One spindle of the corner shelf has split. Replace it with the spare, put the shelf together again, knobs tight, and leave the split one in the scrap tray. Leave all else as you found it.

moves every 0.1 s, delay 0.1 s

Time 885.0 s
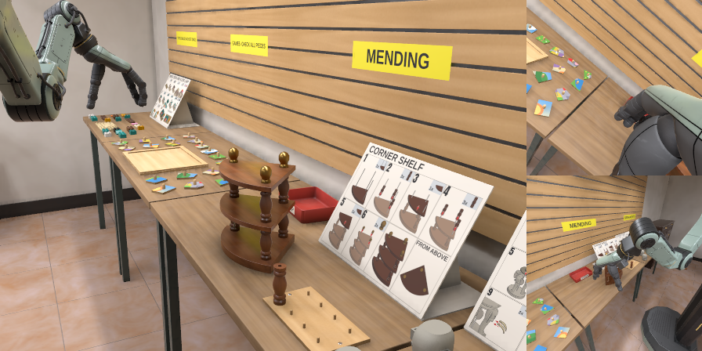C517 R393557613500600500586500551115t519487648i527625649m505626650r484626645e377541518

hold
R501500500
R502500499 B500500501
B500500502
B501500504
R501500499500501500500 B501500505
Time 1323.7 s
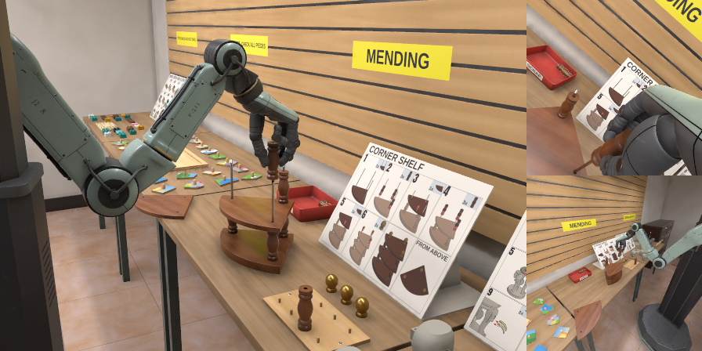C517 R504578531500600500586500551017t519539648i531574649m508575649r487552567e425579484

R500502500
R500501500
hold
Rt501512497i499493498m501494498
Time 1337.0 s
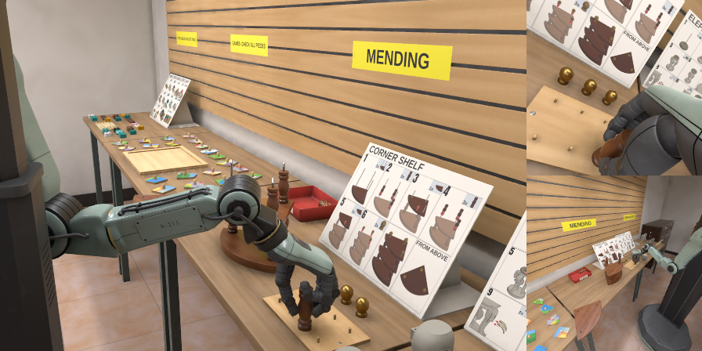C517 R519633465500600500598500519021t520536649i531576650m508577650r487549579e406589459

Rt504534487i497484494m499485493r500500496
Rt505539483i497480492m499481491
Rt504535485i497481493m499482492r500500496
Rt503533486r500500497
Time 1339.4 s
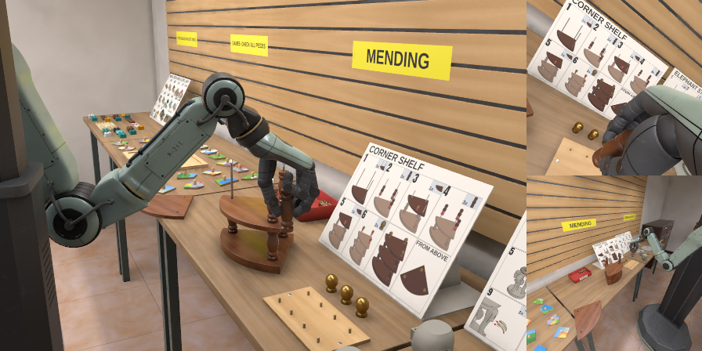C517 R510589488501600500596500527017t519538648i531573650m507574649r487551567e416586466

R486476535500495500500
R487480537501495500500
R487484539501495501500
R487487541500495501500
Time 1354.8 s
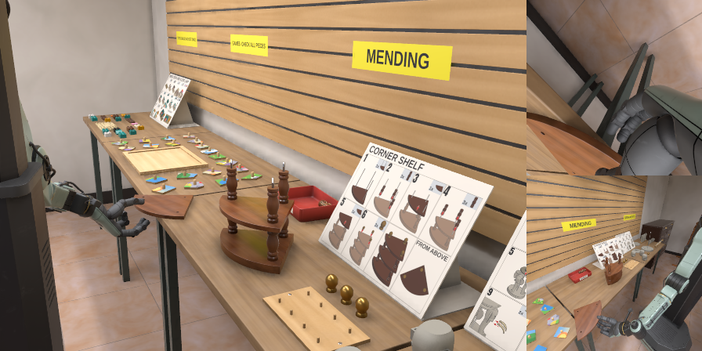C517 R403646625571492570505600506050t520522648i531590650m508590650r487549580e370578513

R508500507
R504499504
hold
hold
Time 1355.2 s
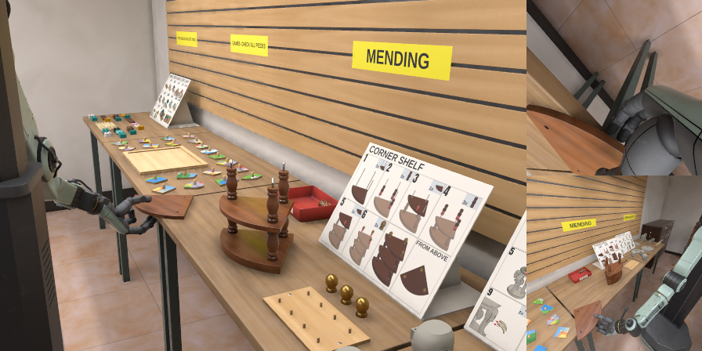C517 R407646629571492570505600506050t520522648i531590650m508590650r487549580e371575518

hold
Rt500503500i500497500m500497500
Rt500504500i500496500m500495500
Ri500496500
Rt500504500i500501500m500495500
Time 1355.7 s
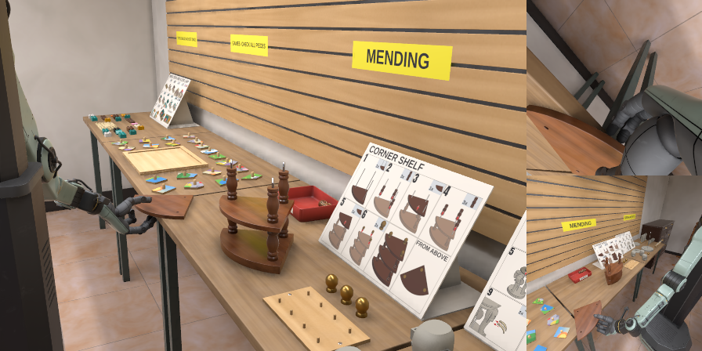C517 R407646629571492570505600506045t520524648i531589650m508588650r487549580e371575518

Ri500501500m500495500
Rt500503500m500495500
R500500500t500503500m500495500
Rm500495500
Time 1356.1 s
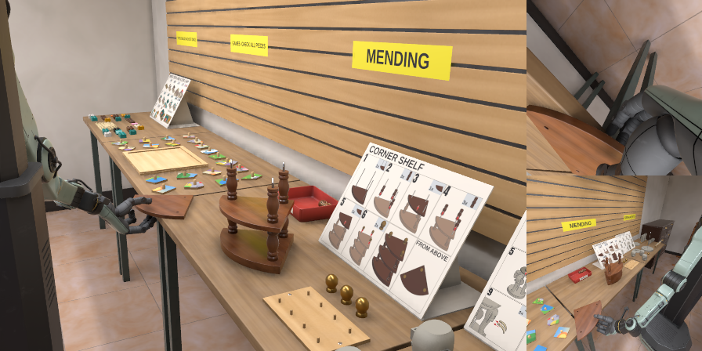C517 R407646629571492570505600506039t520528648i531589650m508581650r487549580e371575518

Rt499503500m500495500
Rt499503500m500495500
Rt500503500m500495500
Rt500503500m500495500
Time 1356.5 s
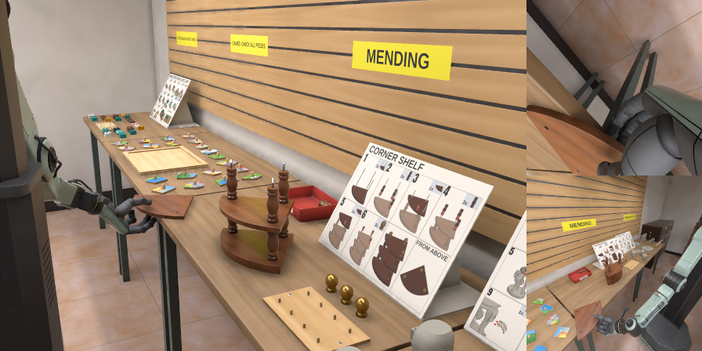C517 R407646629571492570505600506032t519531648i531589650m508575650r487549580e371575518

Rt500503500m500495500
Rt500503500m500495500
Rt500503500m500495500
Rt500503500m500495500
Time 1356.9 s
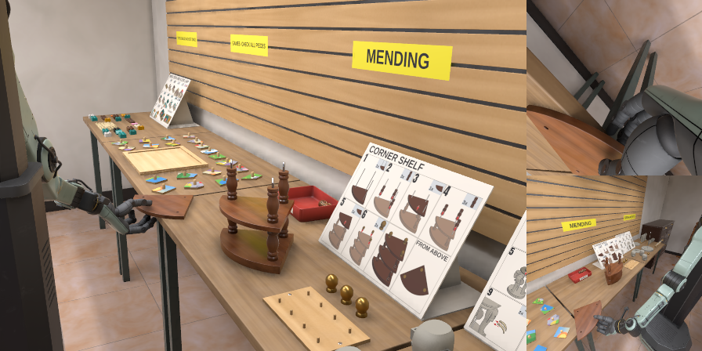C517 R407646629571492570505600506026t520534648i531589650m508569650r487549580e371575518

Rt500503500m500500499
Rt500503500m500501499
Rt500503500
Rt500503500
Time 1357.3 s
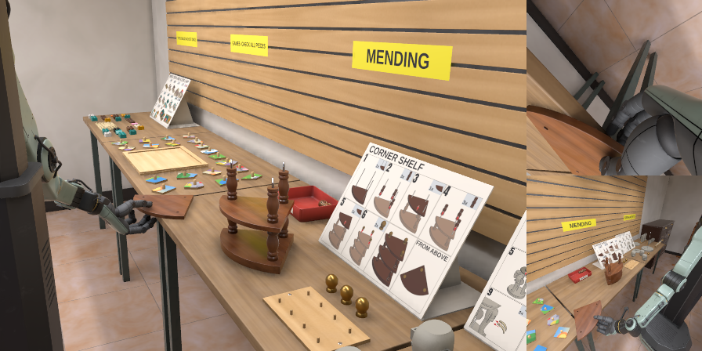C517 R407646629571492570505600506022t520538648i531589650m509569650r487549580e371575518

Rt500503500
Rt500508498i499495499m499495498r500500499
Rt503527489i498485497m498486493r500500497
Rt506543477i497475493m498478487r500500496
Rt507547473i497473492m498476486
R499498501t508545475i498473492m499474485r500500497
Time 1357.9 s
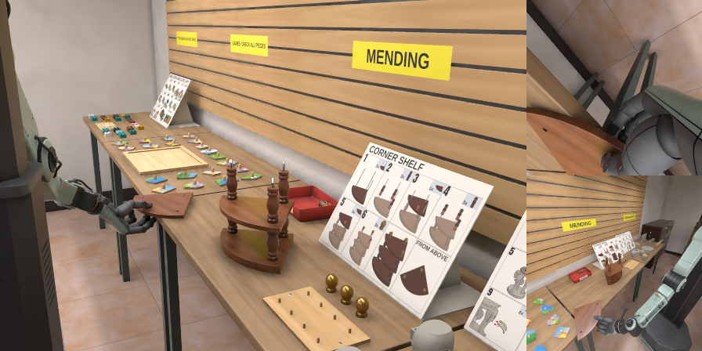C517 R407646629571493570505600506016t519543647i530588650m507568649r487549577e371575518

R499495501t508542477i498473492m498472484r500500497
R500490501t508540478m497469482r500500497
R500485501r500501497
R500480501501500499500t507539478i497471491m497469481r500501497
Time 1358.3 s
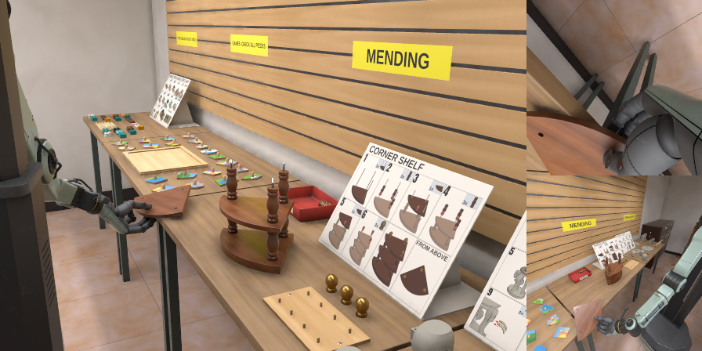C517 R407646629571494570504600505014t519547646i530588650m508571651r487549573e371576516

R500477501t507541476i497470491m497472484r500501497
R501478501
R500480501i498461490m497472484r500501498
R501478501
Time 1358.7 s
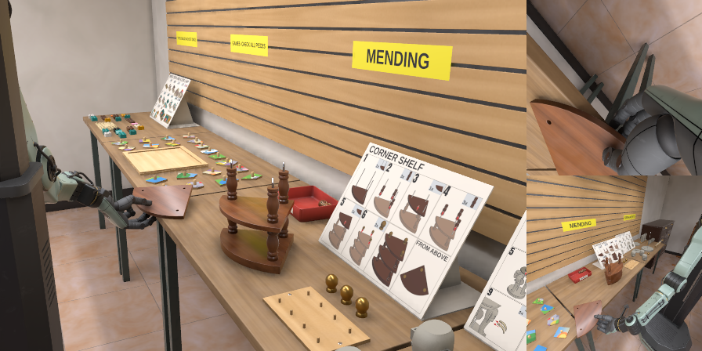C517 R407641629571496570503600503019t522550645i530603651m510572651r487550570e372579512

hold
Rt504535478r500501499
hold
R500489500
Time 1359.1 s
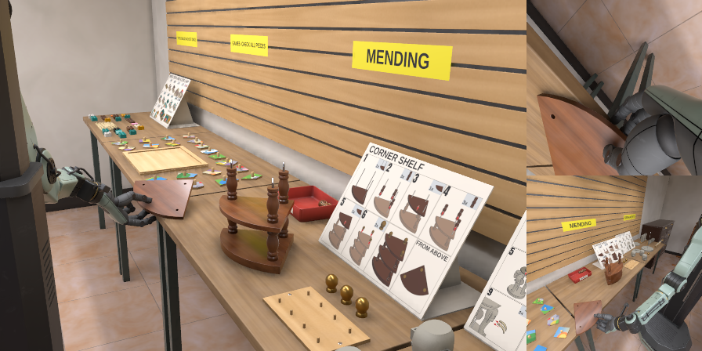C517 R407639629571496570502600504022t523553644i531613650m509574651r487551568e372580511

R500490500
R500492500
R500494500
R500496499
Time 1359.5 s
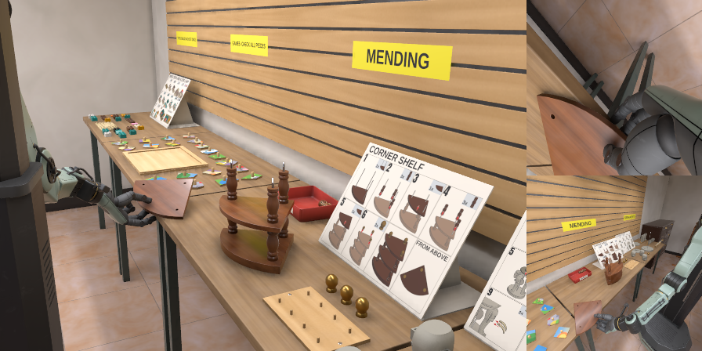C517 R407639629571495570503600504021t523553644i532613650m509574652r487551568e372579511

R501498499
R501500499
R501500499
R502500499
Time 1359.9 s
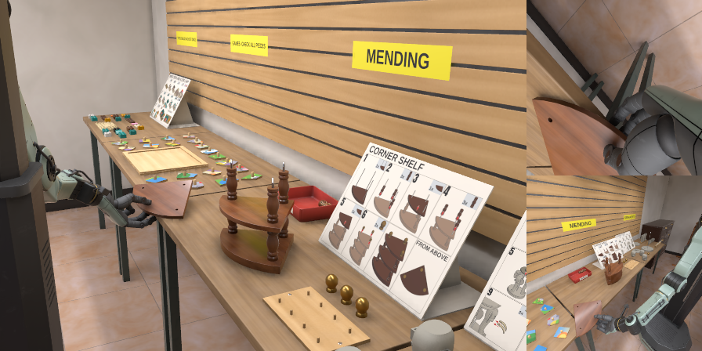C517 R406641629571495570503600504019t522553644i532606650m509575652r487551568e372578513

R502500499
R502501499
R501502499
R501502500
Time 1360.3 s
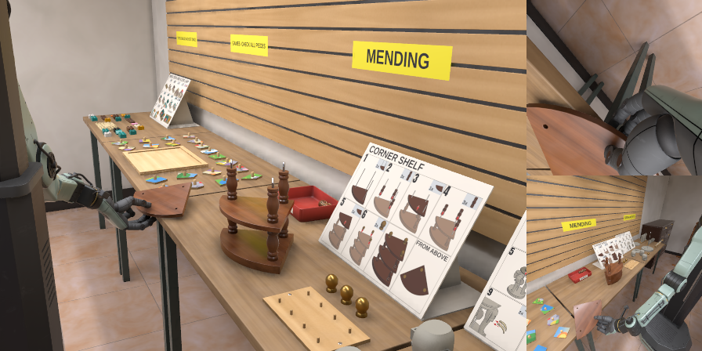C517 R406643629571495570503600504015t521553644i532598650m509576652r487551568e371577515

R501502499
R502501499
R502500499
hold
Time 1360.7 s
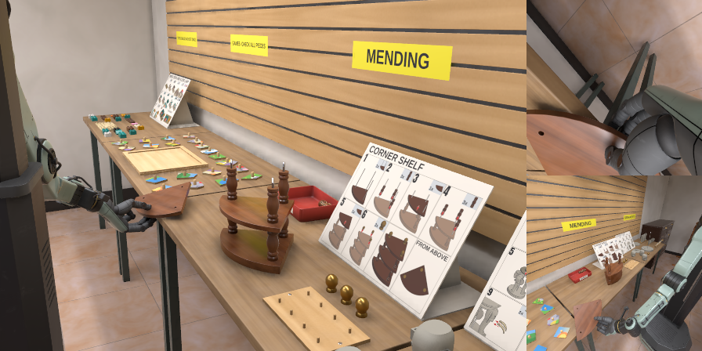C517 R406645629571494570504600504013t520553644i532592650m509577653r487551568e371576517

hold
R501504499t503519491i498484497m498481492
Rt500499500i500501500m500499500
Rm500501500
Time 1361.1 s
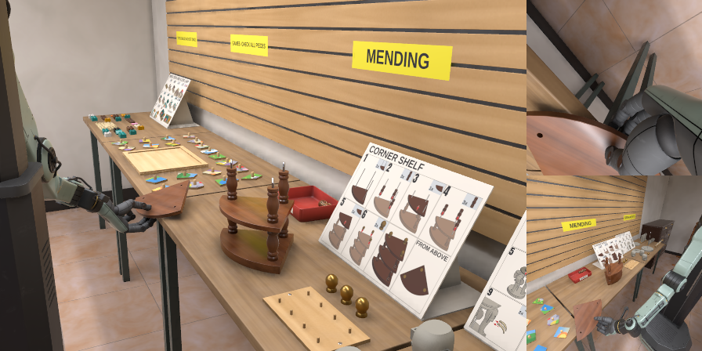C517 R406645629571493570505600505013t519552644i532591650m509577653r487551568e371575518

Ri500502500
Rt500502499m500501500
Ri499500500m500502500
Rt499499499i500504500m500505499r500500501
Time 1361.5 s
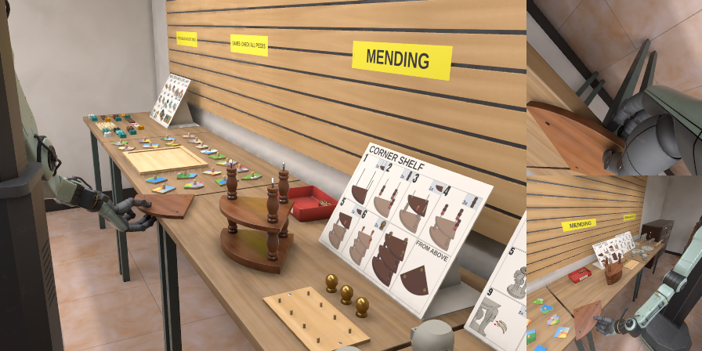C517 R406644630571492570505600506020t520547646i532595650m509578653r487551568e371575519

Rt499485501i499508500m499508498r500498505
Rt499476502i499512500m499511498r500499506
R502507495t500479503i498511500m499507499r500499506
Rt500490502i499502500m500503499r500499506
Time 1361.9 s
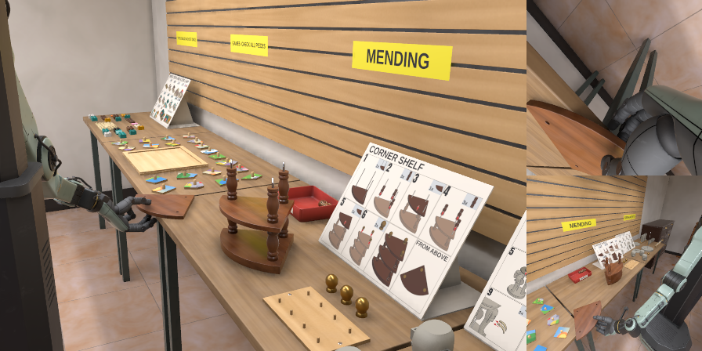C517 R406645630571492570505600506041t519534647i531602650m509586651r487550572e371575519

Ri500496500m500500499r500498505
Ri500495500r500499504
Ri500496500
Ri500497500
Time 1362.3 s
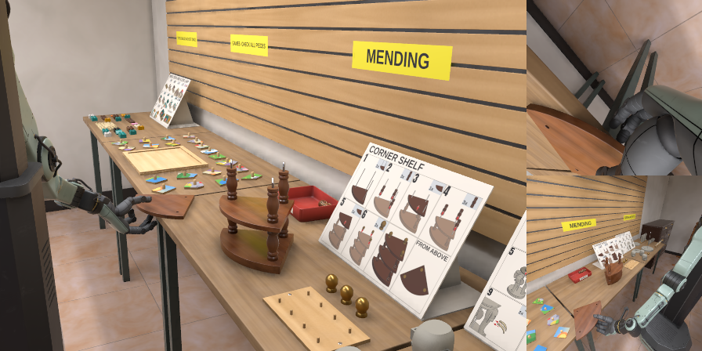C517 R407646629571492570505600506053t519524649i531603650m508589650r487548579e371575518

Ri500497500
Ri500497500
Ri500497500
Ri500497500
Ri500497500
Ri500497500
Ri500497500
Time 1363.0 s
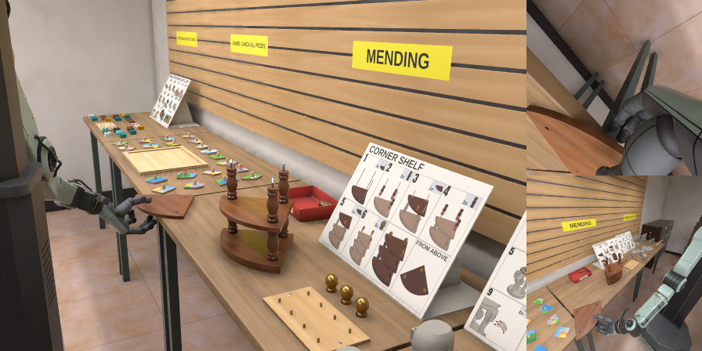C517 R407646629571492570505600506049t519524649i530596650m508589650r487549579e371575518

Ri500497500
Ri500497500
Ri500497500
Ri500497500
Ri500497500
Ri500497500
hold
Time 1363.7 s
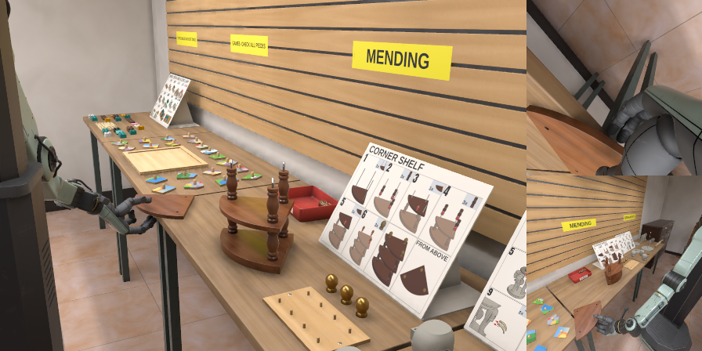C517 R407646629571492570505600506046t519524649i530590650m508589650r487549579e371575518

R499500500500501500500
R496500501500502500500
R495499501500503500500
R497499501
